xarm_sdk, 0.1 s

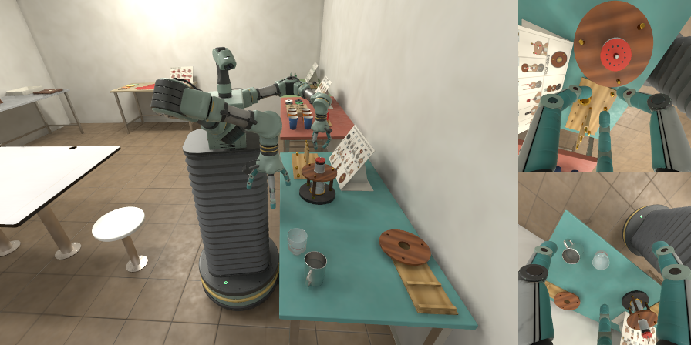R 172 -471 375, 0 0 -100, 0 100 0, 142, tips 0 -82 147, 71 41 147, -71 41 147. L 507 59 287, 1 0 -100, -71 -70 -1, 42, tips 0 29 147, 26 -15 147, -25 -15 147. Base. Camera 97 -1179 867, 5 86 -50, 100 -8 -4
right.set_servo_cartesian([172.2, -471.5, 375.4, -180.0, -0.1, 180.0])
right.set_gripper_position(850)
right.move_thumb(0.0, -81.8, 146.7)
right.move_index(70.7, 40.8, 146.7)
right.move_middle(-70.7, 40.8, 146.7)
left.set_servo_cartesian([507.0, 59.4, 286.7, -179.7, -0.2, -45.2])
left.set_gripper_position(254)
left.move_thumb(0.0, 28.8, 146.8)
left.move_index(25.8, -14.8, 146.8)
left.move_middle(-25.2, -14.5, 146.8)
base.move(0.0, 0.0, 0.0)

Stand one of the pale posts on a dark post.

right.set_servo_cartesian([172.3, -471.2, 375.5, -180.0, -0.1, 180.0])
left.set_servo_cartesian([513.5, 124.7, 277.5, -179.7, -0.1, -36.7])
left.set_gripper_position(195)
left.move_thumb(0.0, 25.8, 146.8)
left.move_index(22.8, -12.8, 146.8)
left.move_middle(-22.2, -12.5, 146.8)
base.move(0.0, 0.1, 0.0)
